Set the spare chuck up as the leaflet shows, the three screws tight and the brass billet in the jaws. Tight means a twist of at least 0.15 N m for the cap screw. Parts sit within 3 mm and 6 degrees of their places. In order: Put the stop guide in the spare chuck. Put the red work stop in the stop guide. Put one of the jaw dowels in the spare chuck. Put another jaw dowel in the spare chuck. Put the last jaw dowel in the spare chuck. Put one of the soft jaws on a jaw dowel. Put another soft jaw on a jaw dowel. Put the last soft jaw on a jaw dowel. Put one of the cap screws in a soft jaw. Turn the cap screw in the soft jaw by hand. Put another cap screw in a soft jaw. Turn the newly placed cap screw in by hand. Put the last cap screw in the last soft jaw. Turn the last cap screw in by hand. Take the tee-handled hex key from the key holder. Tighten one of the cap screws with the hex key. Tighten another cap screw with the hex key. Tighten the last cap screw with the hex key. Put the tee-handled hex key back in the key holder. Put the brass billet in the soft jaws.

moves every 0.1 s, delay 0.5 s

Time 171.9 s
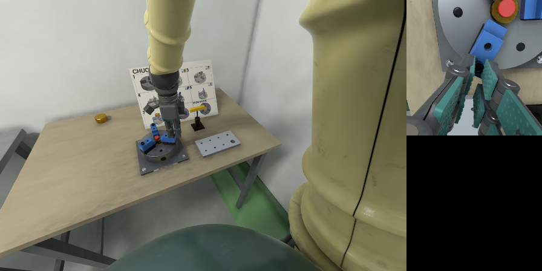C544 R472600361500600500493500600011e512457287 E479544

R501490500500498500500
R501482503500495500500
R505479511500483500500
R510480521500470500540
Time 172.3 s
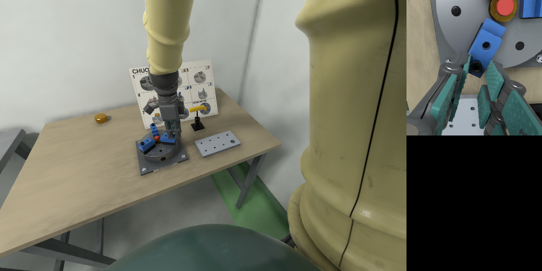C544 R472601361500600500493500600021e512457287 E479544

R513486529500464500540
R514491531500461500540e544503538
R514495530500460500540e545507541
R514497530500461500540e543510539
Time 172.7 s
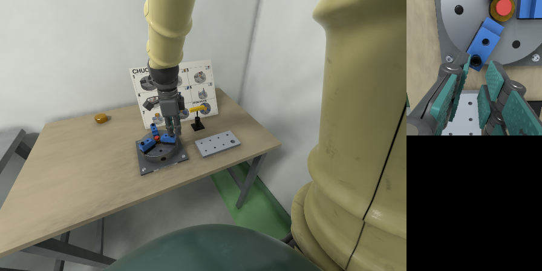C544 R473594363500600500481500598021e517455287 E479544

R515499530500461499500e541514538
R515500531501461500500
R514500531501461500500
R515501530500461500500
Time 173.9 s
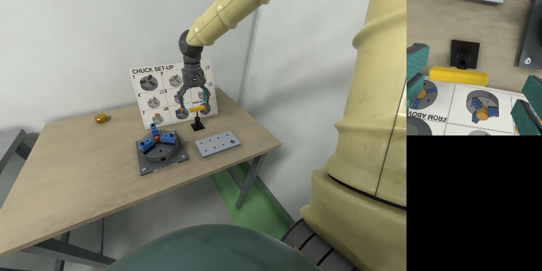C544 R492591402500600500406500467100e569473332 E479544

hold
R500508498
R499515496500502500500
R499516497
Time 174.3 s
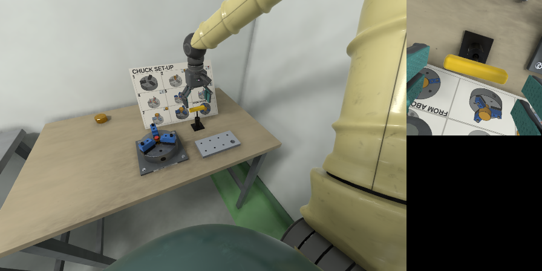C544 R493593406500600500409500459100e571476335 E479544

R500512498
R500508499
R500504500501500500460
R500502500501500499460
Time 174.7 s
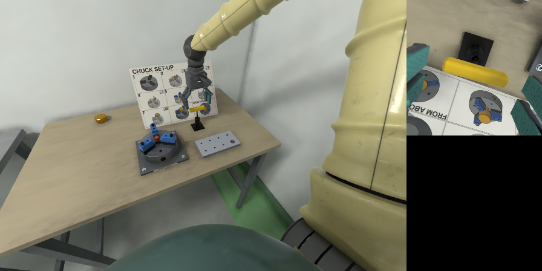C544 R493597405500600500408500461100e570477336 E479544

R500500500500500500460
hold
R500500500
hold
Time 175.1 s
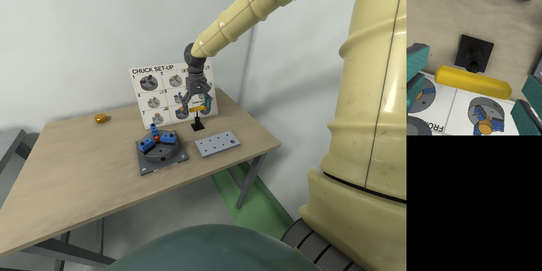C544 R493601405500600500408500461100e568477337 E479544

R499500499500500499460
R500500499500500499490
R500498500500500500490
R500490500500500500490
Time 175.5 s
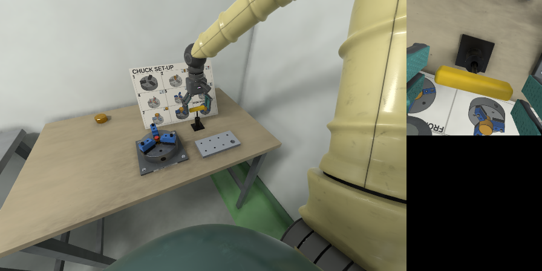C544 R493601405500600500408500461091e568477337 E479544

R500479500e508496493
R499466499
R499458498500497500500
R497457496500482500500
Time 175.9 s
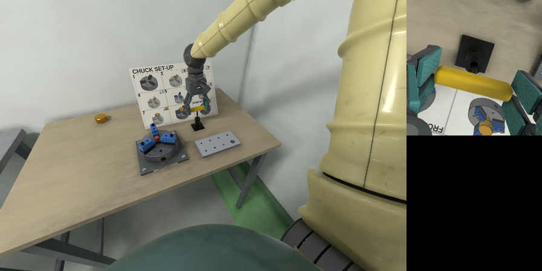C544 R493601405500600500408500461079e568477337 E479544

R495462492500465500500e526505499
R492470486499454500500e529511505
R489477480499449500500e526514508
R485483475500447500500e521515510
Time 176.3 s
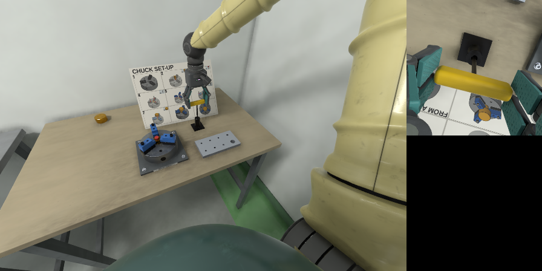C544 R493587404500600500409500459079e571474332 E479544

R484488473500447500500e517515511
R484493472500447500500e513516513
R484497471499447500500e510517514
R483498470499447500500e507517515
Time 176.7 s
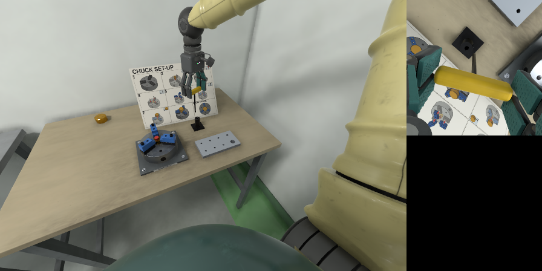C544 R490574399500600500451500413079e583477332 E479544

R482500469499447500500e505517516
R483500470500447500500e502516516
R483501470499447500500e500516517
R483502471499447500500e497516517
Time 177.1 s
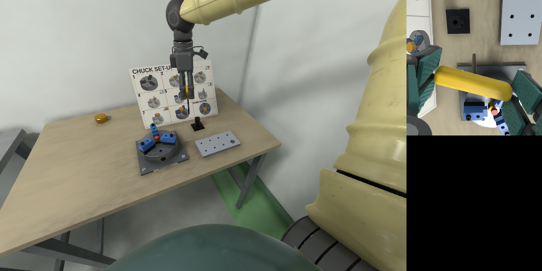C544 R483570387500600501529501404079e589484337 E479544

R483503471499449500500e495515516
R484505473499460500500e493511513
R487506477499474500500
R492507486499487501500
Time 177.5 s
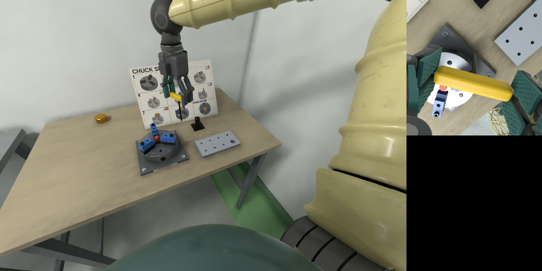C544 R476570373500600501589500455079e590491344 E479544

R497505494500496501500
R500503499
hold
hold
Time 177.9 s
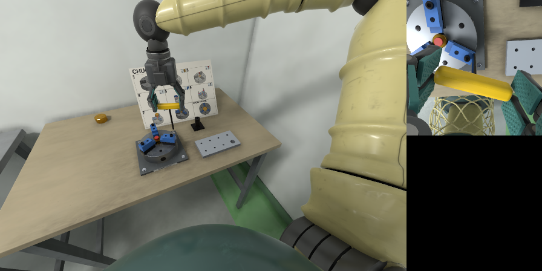C544 R469572362501600500599499514079e587495350 E479544

R499499500
hold
R500501499
R500503499
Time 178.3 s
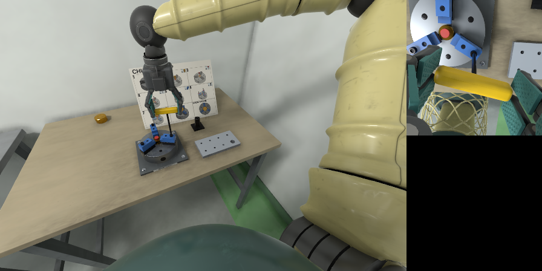C544 R468574361500600500598500518079e586496350 E479544

R499504499
R499503499
R500503499
R500503499
hold
